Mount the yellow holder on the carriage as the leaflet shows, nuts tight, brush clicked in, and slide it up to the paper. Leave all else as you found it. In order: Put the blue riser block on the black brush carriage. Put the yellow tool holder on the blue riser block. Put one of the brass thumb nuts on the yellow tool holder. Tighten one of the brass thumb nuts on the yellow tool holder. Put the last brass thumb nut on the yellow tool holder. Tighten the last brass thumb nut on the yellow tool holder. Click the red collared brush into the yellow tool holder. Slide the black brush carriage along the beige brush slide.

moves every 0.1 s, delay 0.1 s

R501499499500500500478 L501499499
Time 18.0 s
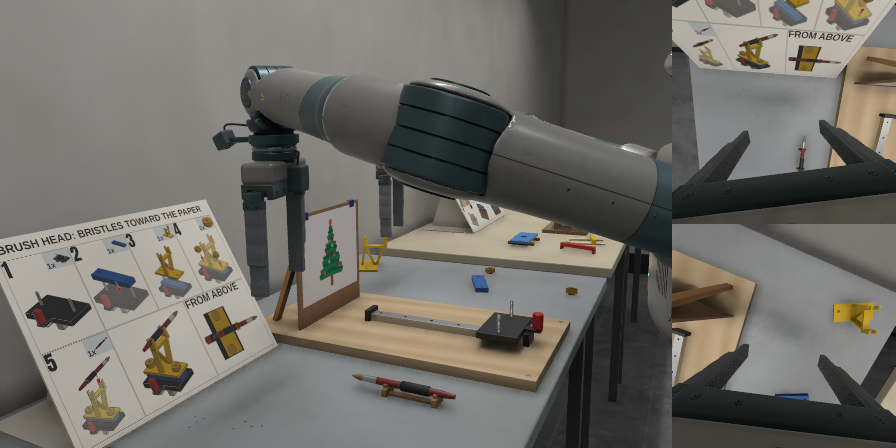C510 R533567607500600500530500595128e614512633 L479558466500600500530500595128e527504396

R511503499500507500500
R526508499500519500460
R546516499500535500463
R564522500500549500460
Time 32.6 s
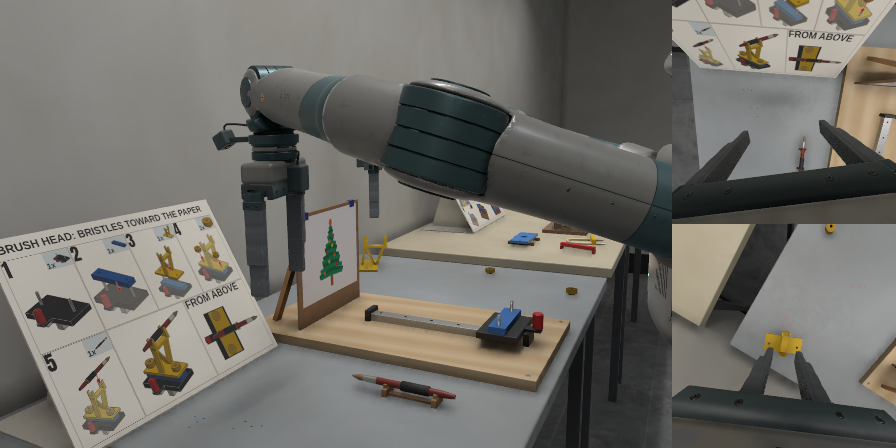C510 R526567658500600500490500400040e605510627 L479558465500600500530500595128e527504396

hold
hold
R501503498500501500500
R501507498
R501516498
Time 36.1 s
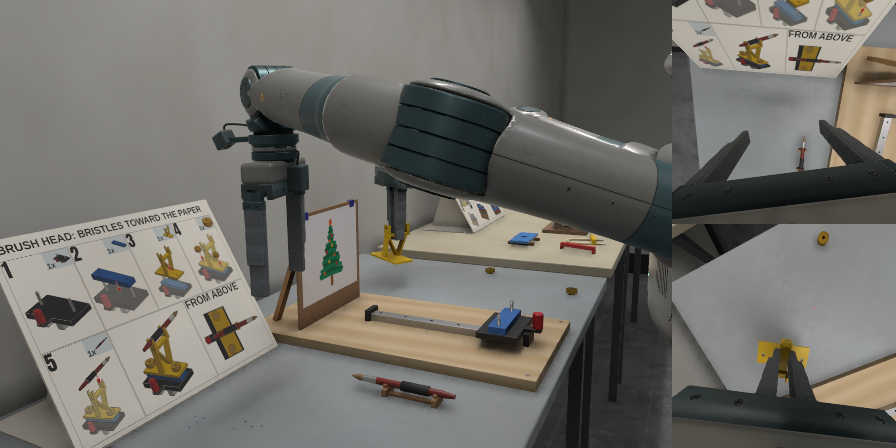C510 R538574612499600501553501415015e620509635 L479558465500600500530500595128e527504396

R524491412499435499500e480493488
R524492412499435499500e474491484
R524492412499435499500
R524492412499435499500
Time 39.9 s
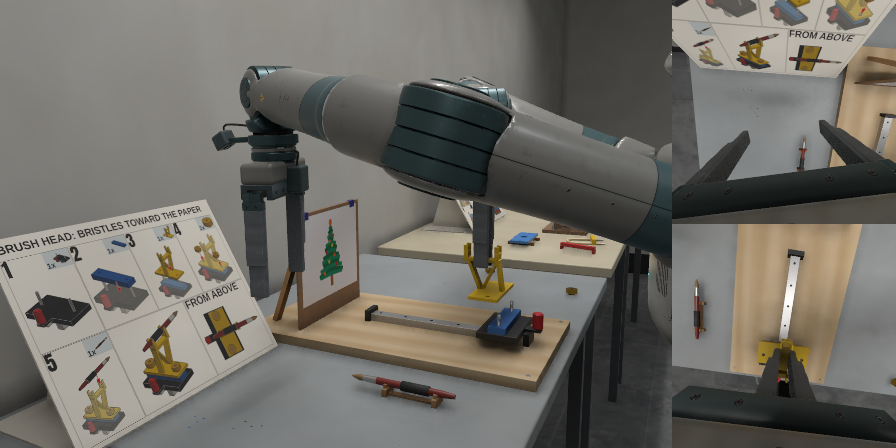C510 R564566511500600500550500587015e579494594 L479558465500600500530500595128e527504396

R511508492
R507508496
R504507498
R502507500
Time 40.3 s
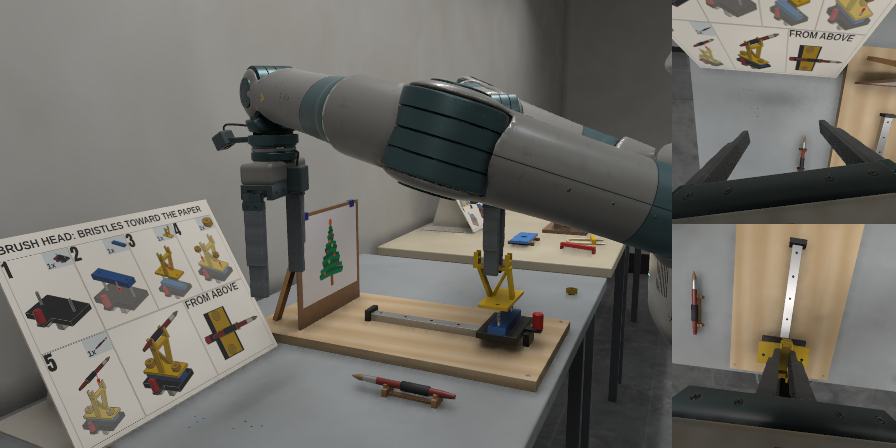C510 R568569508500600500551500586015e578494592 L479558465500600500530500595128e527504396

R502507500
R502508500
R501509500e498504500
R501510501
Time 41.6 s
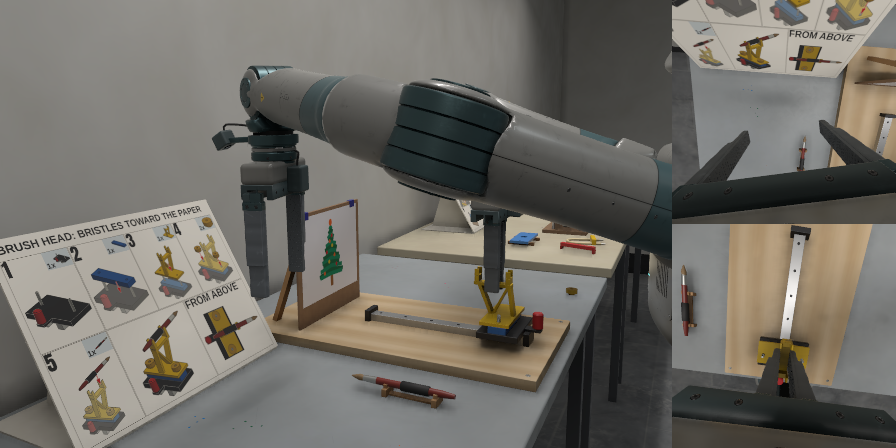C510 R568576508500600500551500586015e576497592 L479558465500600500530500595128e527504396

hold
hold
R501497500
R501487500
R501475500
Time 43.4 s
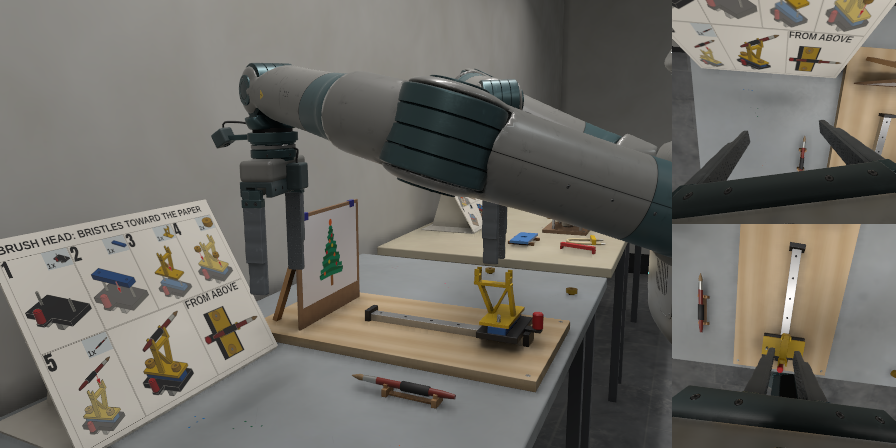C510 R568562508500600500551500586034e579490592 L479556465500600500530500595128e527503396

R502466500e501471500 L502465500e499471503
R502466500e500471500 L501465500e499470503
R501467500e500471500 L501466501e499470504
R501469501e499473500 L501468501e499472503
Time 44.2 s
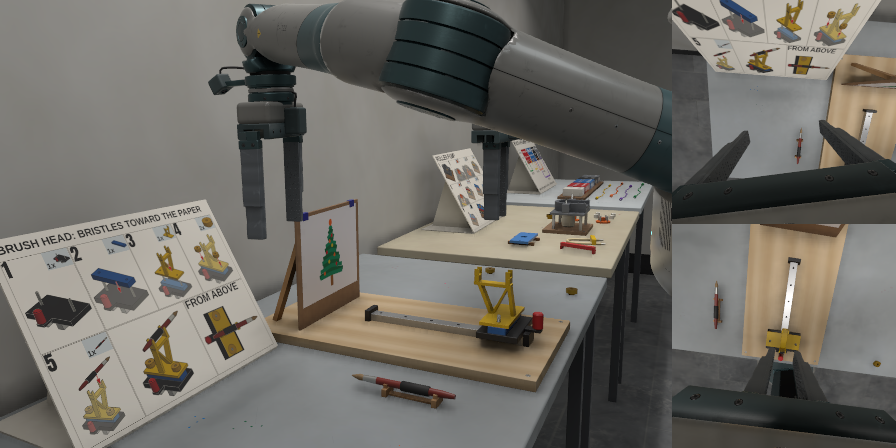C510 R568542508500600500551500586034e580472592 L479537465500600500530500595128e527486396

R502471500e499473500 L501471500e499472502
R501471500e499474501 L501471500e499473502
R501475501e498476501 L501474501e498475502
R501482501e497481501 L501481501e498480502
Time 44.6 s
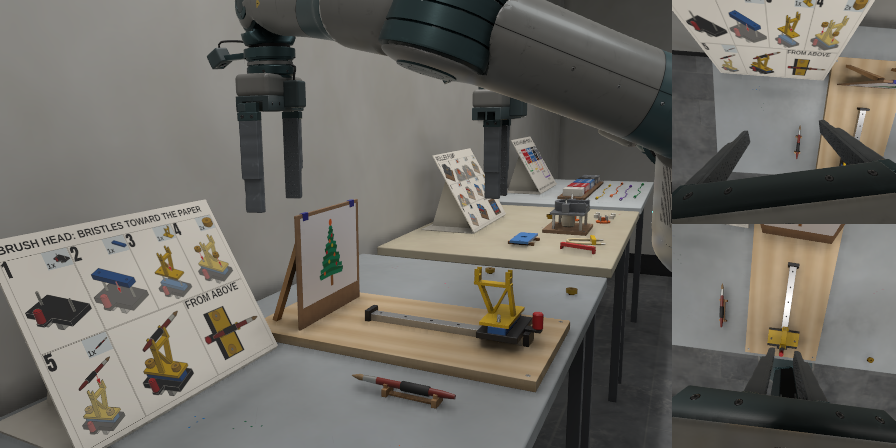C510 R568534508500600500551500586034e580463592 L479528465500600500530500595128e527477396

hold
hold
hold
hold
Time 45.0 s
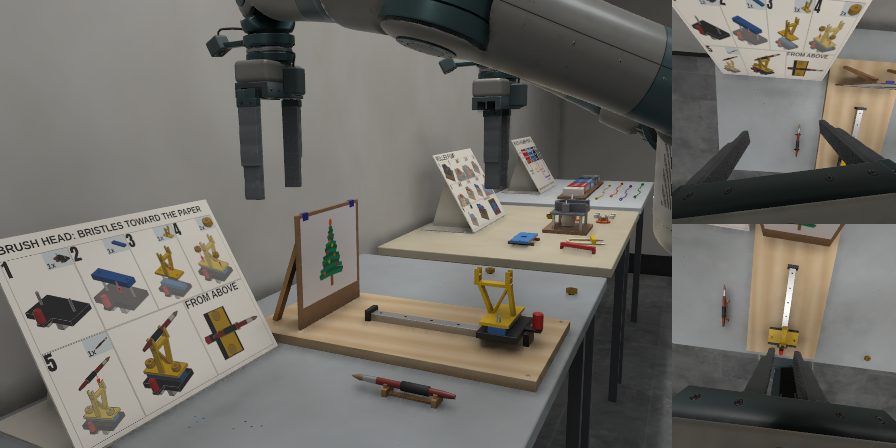C510 R568531508500600500551500586034e579458592 L479525465500600500530500595128e527471396

hold
B499502500
L502498500 B495511499
B490525499
R502498496 B484538498
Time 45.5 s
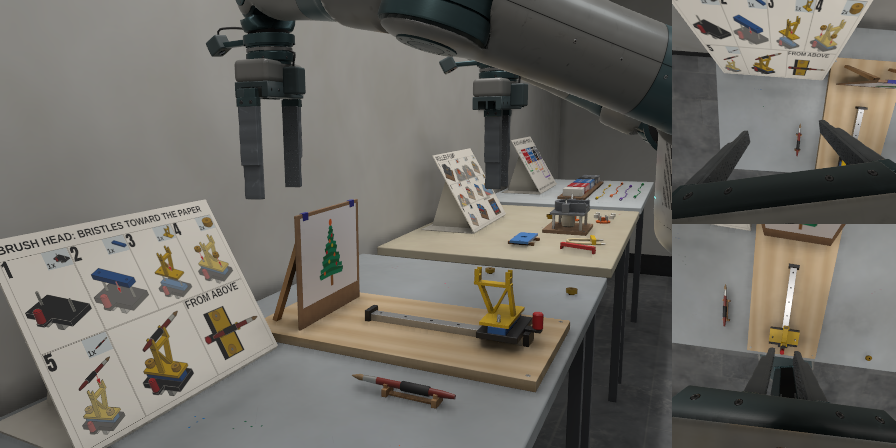C510 R568531506500600499551501586034e580457590 L479525464500600499531501595128e527471394

B480547498
B477552498
B478552497
L501499503 B480546497
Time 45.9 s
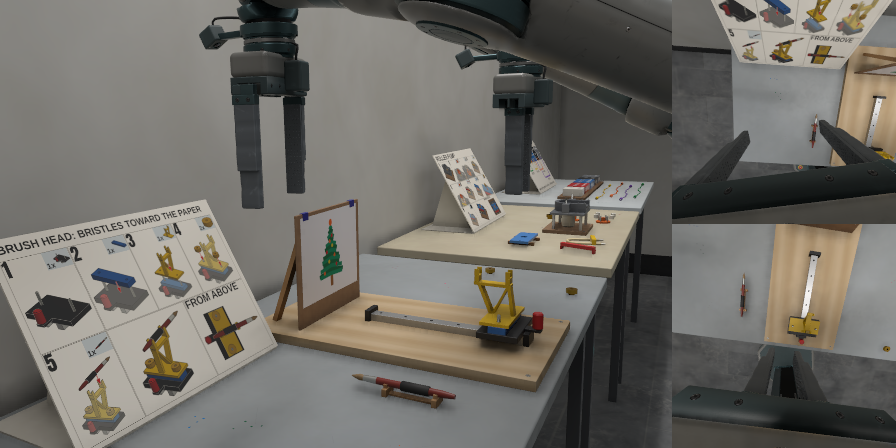C510 R571530483500600500551500586034e582457570 L482525440500600500531500595128e529471374

B484537498
B490524499
B496510500
hold
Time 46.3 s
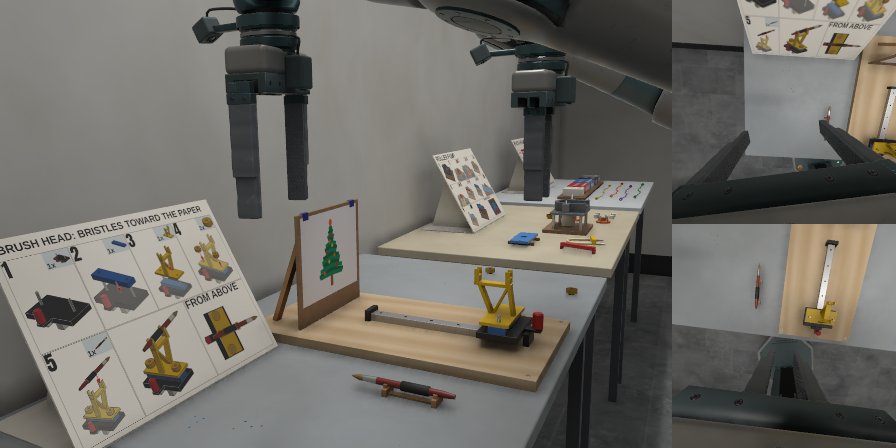C510 R572530468500600500552500586034e585458553 L483525426500600500532500595128e529471358

hold
hold
hold
hold
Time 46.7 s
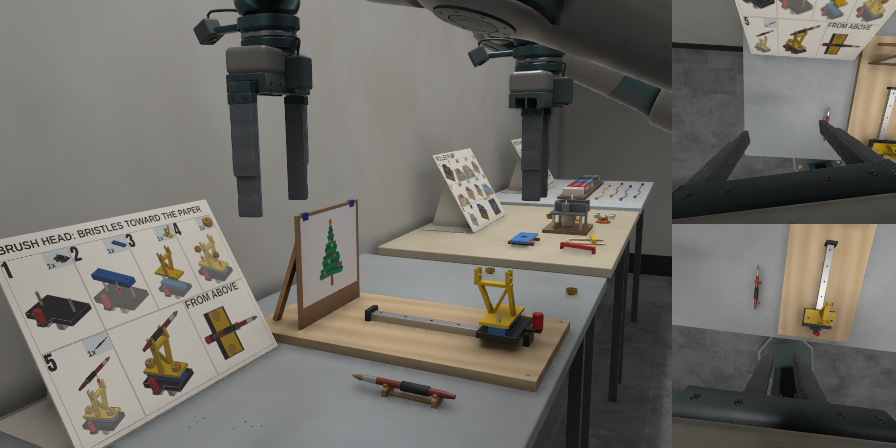C510 R572530470500600500552500586034e585457553 L483525428500600500532500595128e529471358

hold
hold
hold
hold
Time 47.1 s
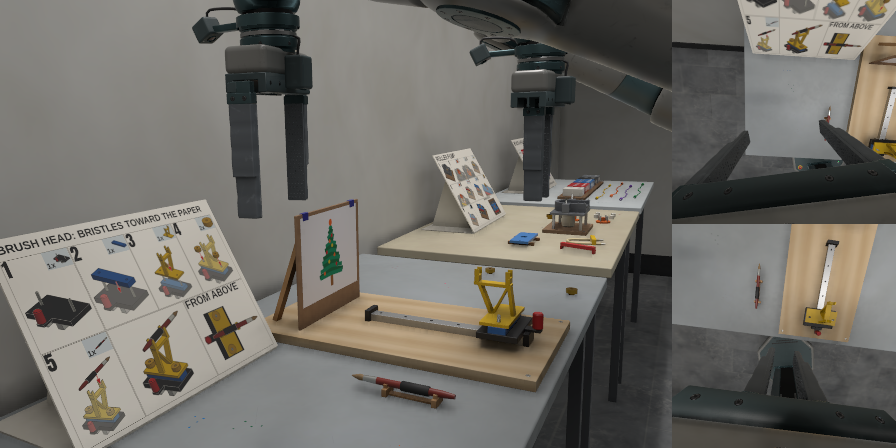C510 R572530469500600500552500586034e585457552 L483525427500600500532500595128e530471357

hold
hold
R504504515500501500500
R506510532500502500500
R509518554500503500500
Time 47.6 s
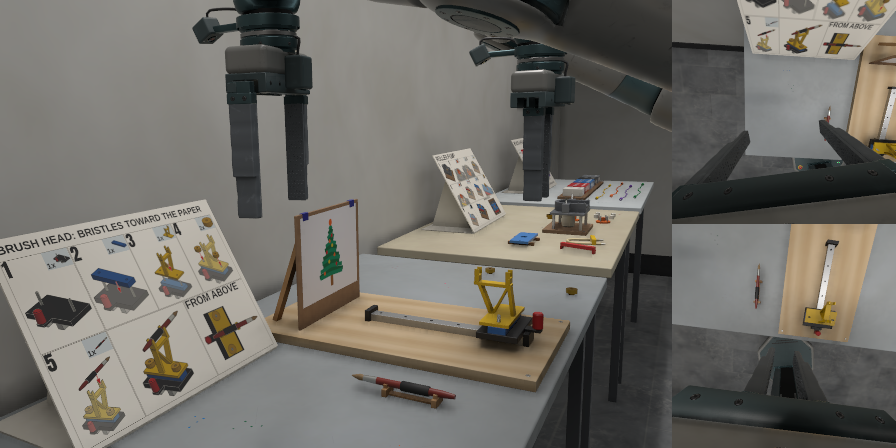C510 R572530469500600500552500586034e585458553 L483525427500600500532500595128e530471357

R511523569500504500500e538526562
R514526577500504500500
R514527580500505500500
R515527581500505500500
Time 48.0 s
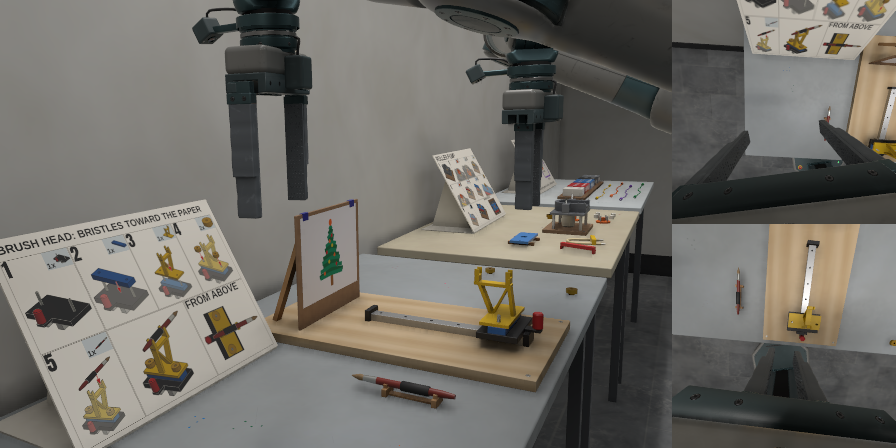C510 R575537488500600500555500584034e595465570 L483525427500600500532500595128e530471357

R514527582501505500500e567538561
R515528582501505500500e572537555
R515528582501505500500e575536548
R515528581501505500500e576536541
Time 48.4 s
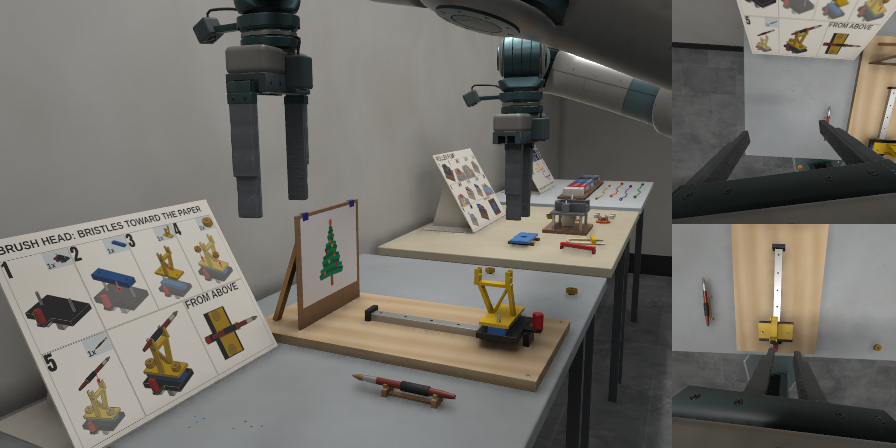C510 R579546514500600499559501581034e616477591 L483525427500600500532500595128e530471357

R514528582501505500503e576537534
R514527582501505500500e574534526
R514527582501505500500e572532520
R514527582501505500500e568527514
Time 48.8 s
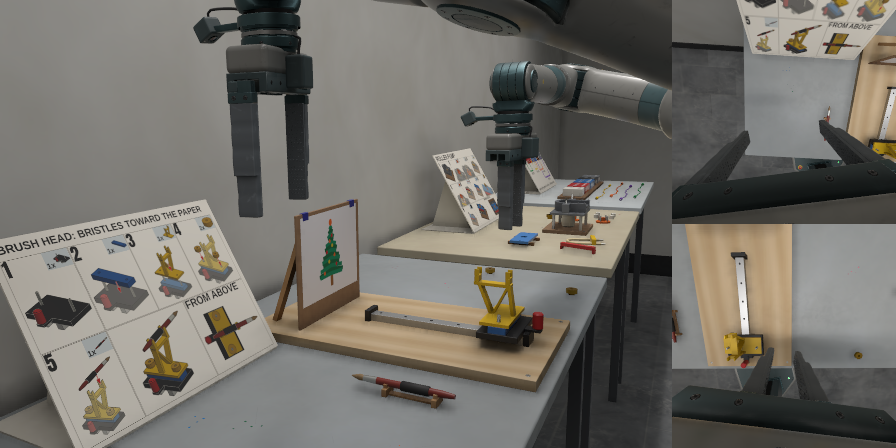C510 R583555539500600499563501577037e641488603 L483525427500600500532500595128e530471357

R514528582502504500500
R513527582502504500500
R513528583502505500500
R513527583501505500503
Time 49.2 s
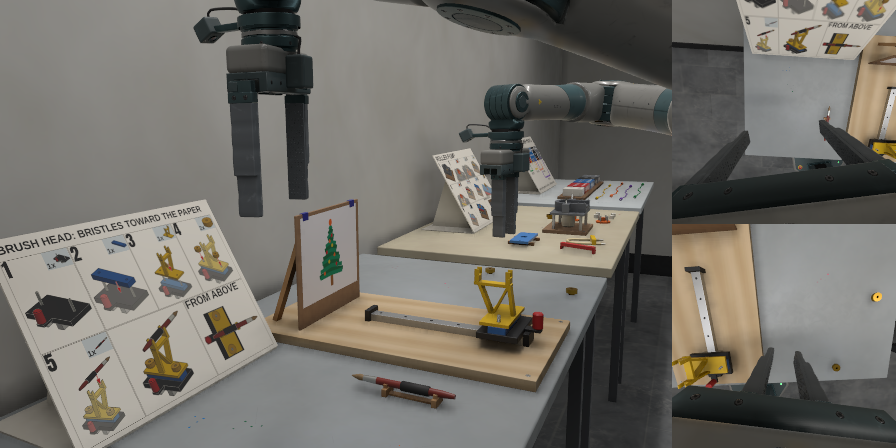C510 R588563565500600499567501574037e662497606 L483525428500600500532500595128e530471357

R513527583501505500500
R513527583501505501500
R512527582502505501500
R512527582502505501500
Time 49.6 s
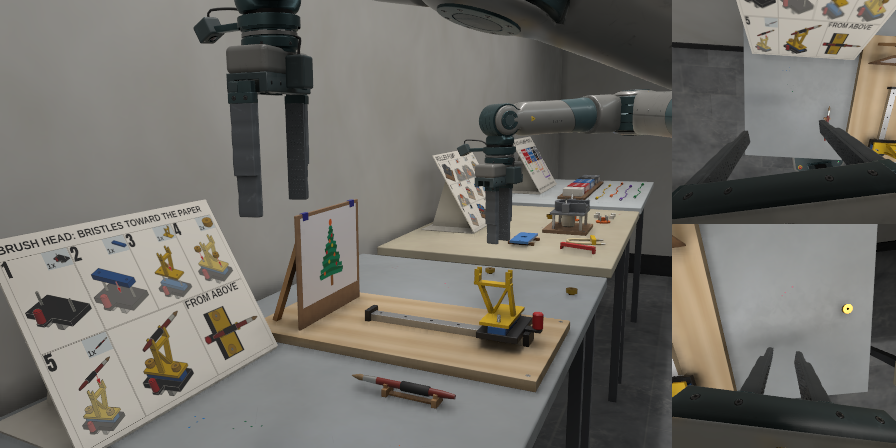C510 R592572590500600498571501570040e675502606 L483525428500600500532500595128e530471357

R512526582502505500500
R512525580501505500500
R511524576501504501500e494501501 Le499501503
R509520564502504501500
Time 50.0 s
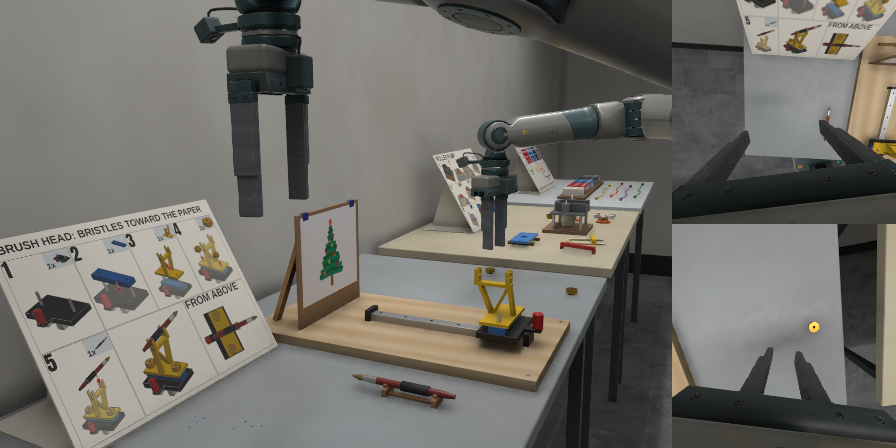C510 R595580613500600499574500567040e680504606 L483525428500600500532500595128e530471357

R506514549
R503507530
hold
hold
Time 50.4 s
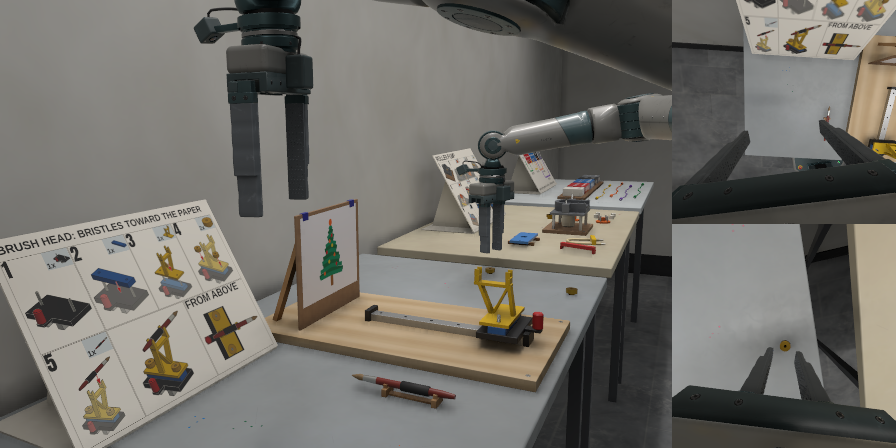C510 R599587633500600499577501564040e678504606 L483525428500600500532500595128e530471357

hold
R500499500
R500499499500500500500
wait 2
R500504497
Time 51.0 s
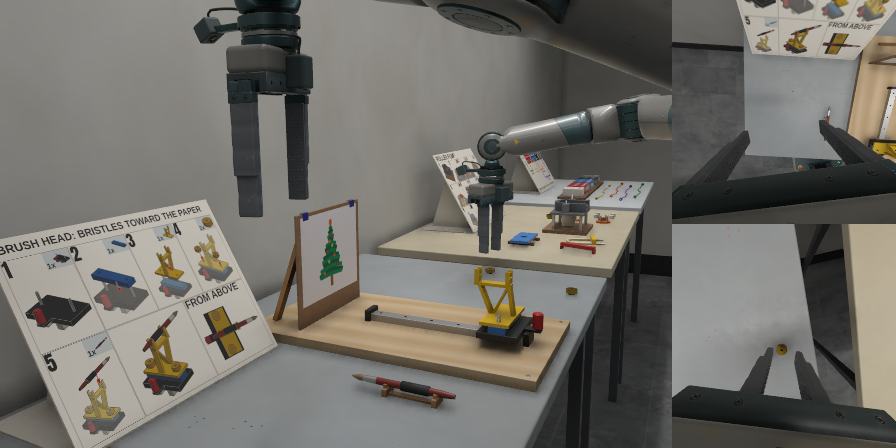C510 R599588635500600500577500564040e678504606 L483525428500600500532500595128e530471357

R500511495
R501519494
R501524494
R500525496
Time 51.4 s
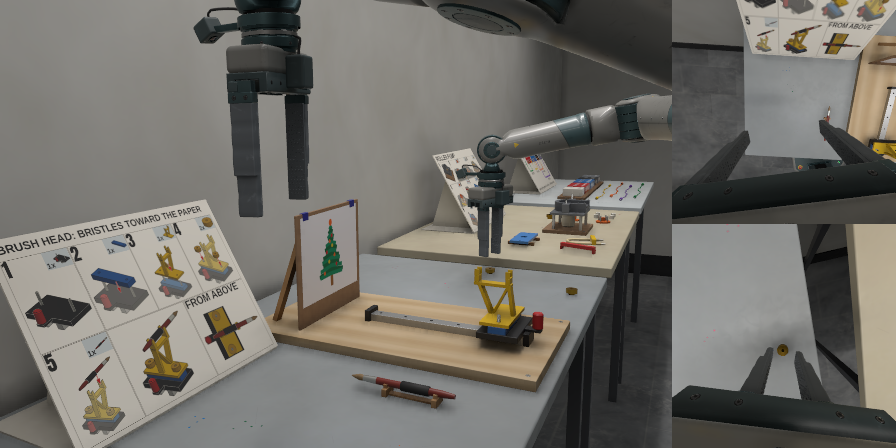C510 R599591634500600500577500564040e677505606 L483525428500600500532500595128e530471357

R500523498
R501517499
R501512499
hold
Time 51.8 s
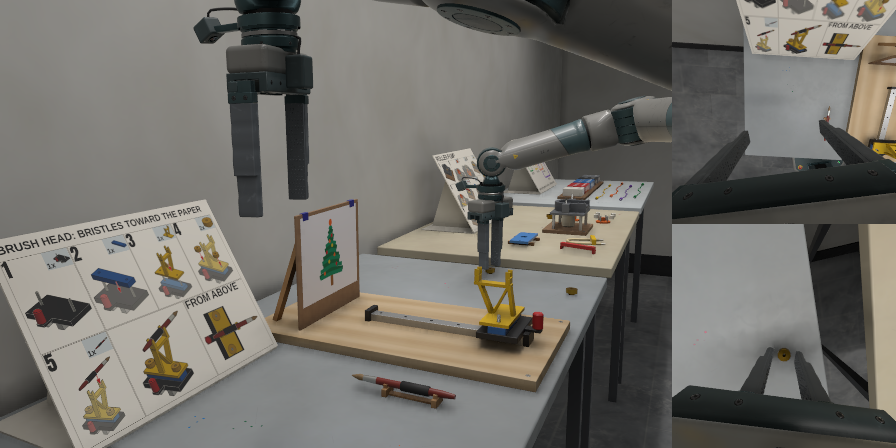C510 R598599633500600500577500564040e676506606 L483525428500600500532500595128e530471357

hold
hold
hold
R501499499500500500460
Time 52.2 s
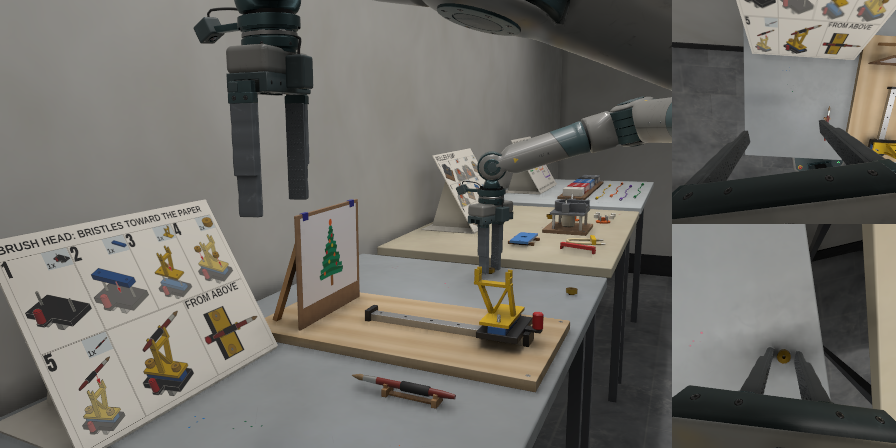C510 R598600633500600500577500564040e676507606 L483525428500600500532500595128e530471357

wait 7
R500499498
hold
hold
R501486497
R500474496
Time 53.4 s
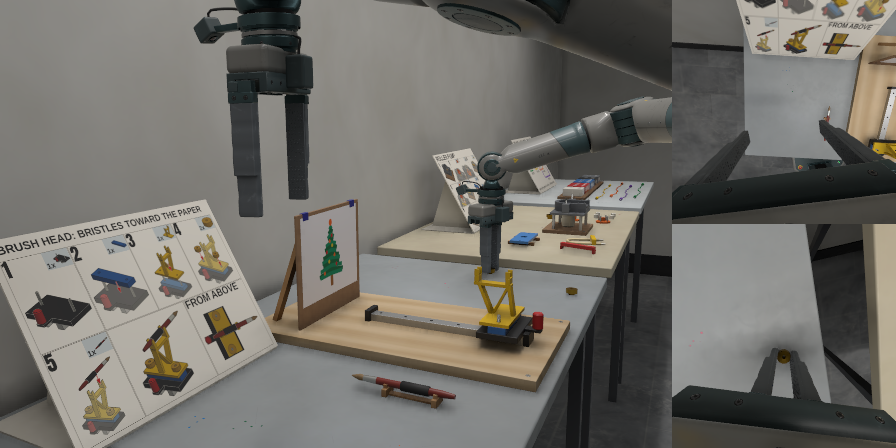C510 R598600633500600500577500564023e675507606 L483525428500600500532500595128e530471357

R498463486500498500500
R494458474500496500500
R490458456500493500500
R486458442500491500500
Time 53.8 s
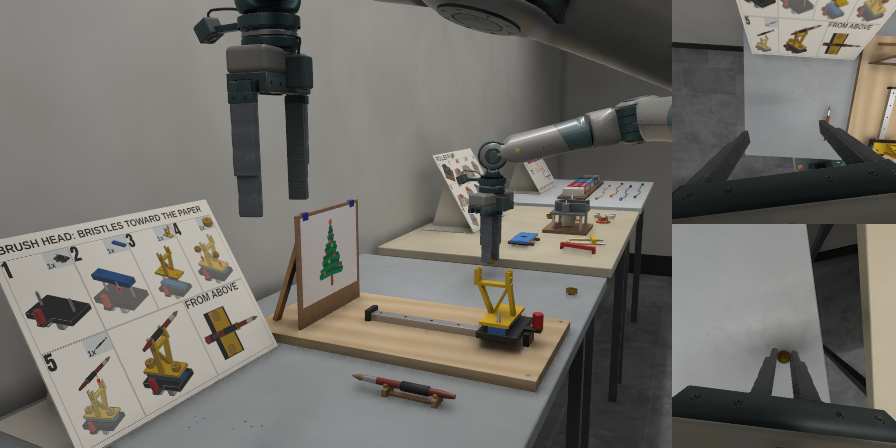C510 R598592630500600500576500565023e678505606 L483525428500600500532500595128e530471357

R484461431500490499500
R483462426500490499500
R482464424499490499500e480489501
R482466423499490500500e474486501
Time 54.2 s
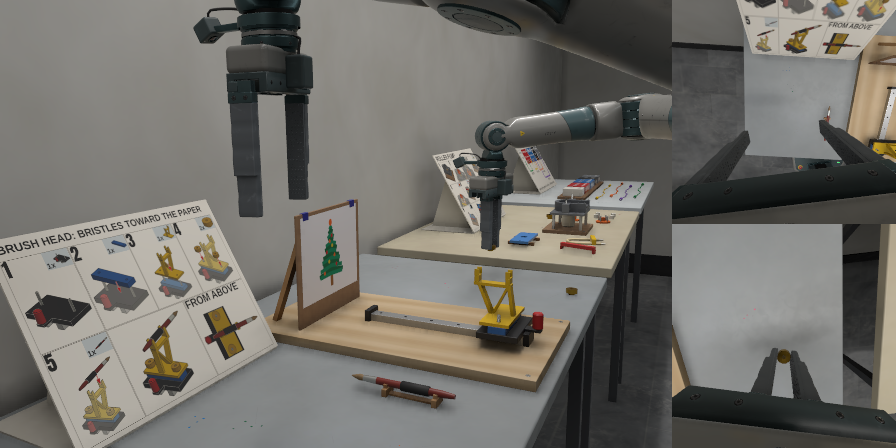C510 R593579611500600501569500572023e678504606 L483525428500600500532500595128e530471357

R482466422499489500500e469486502
R482467421499489500500e463487501
R482467421499489499500e456484500
R482468421499490500500e449482497
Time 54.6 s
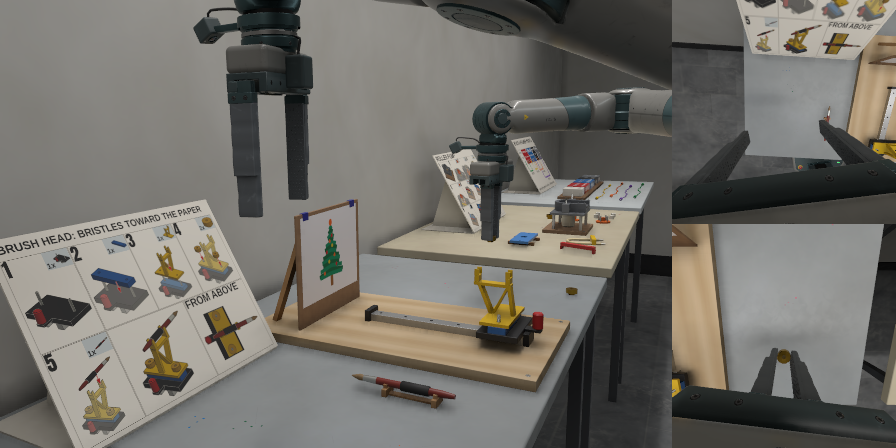C510 R587569588500600501561500579023e670500606 L483525428500600500532500595128e530471357

R482468421499490500500e446478495
R482468421499490500500
R482468421499490500500
R482468421499489500500
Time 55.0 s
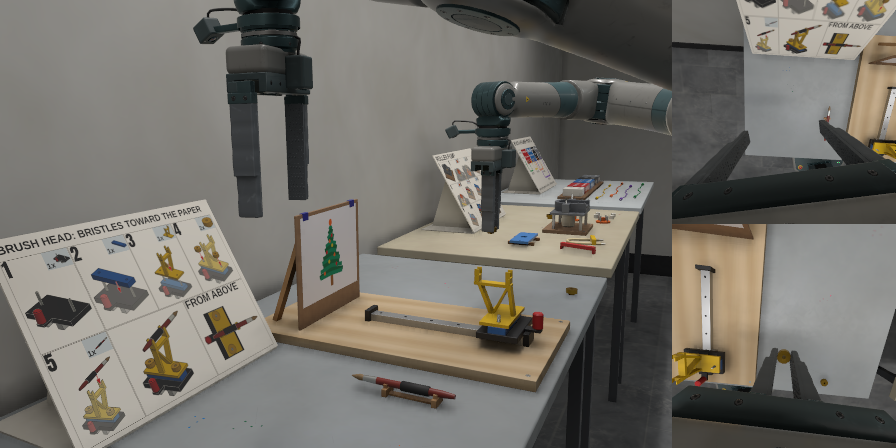C510 R580559564500600501552500586023e655494606 L483525428500600500532500595128e530471357

R482468421499489499500
R482469421499489499500e428470473
R482474420499490500500e427469466
R482480419500490500500
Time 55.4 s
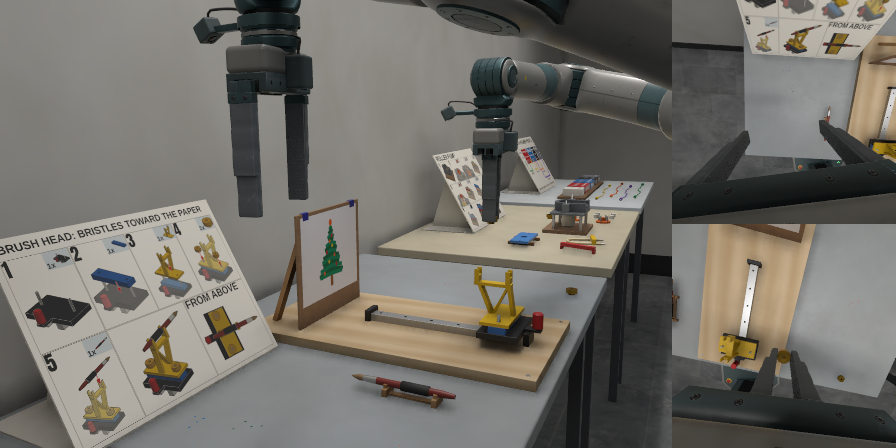C510 R574550540500600500541500591023e633485600 L483525428500600500532500595128e530471357

R482494420500490500500
R483508424499490500500
R485529433499490500500e437507460
R488548444499490500500e445520465
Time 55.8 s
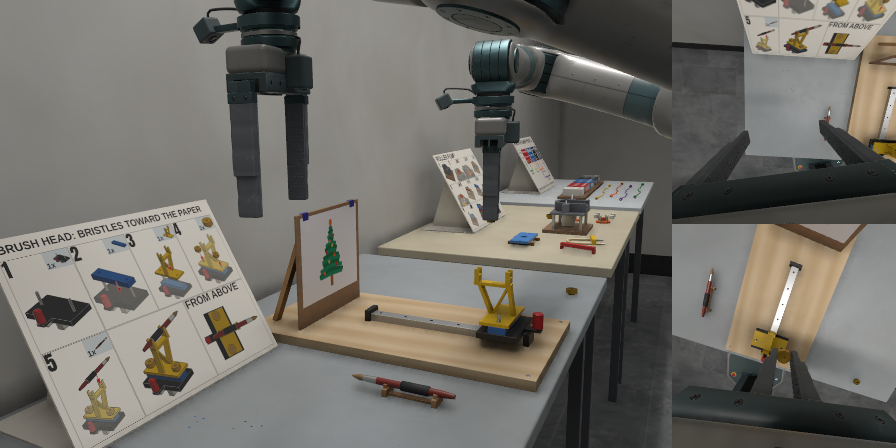C510 R568546515500600501531499595023e610478588 L483525427500600500532500595128e530471357

R492562460499490500500e457532474
R495568473499491501500
R498560485499492501500
R500548493499494501500
